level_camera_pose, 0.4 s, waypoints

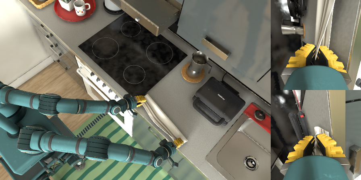R 283 1293 330, 76 37 53, -31 93 -21, 0. L 86 1293 580, 84 38 39, -34 93 -16, 0. Camera 2226, 3 89 45, 100 -3 0
R571823333576537553469593479000 L521823395584538539466593484000

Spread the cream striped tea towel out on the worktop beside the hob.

hold
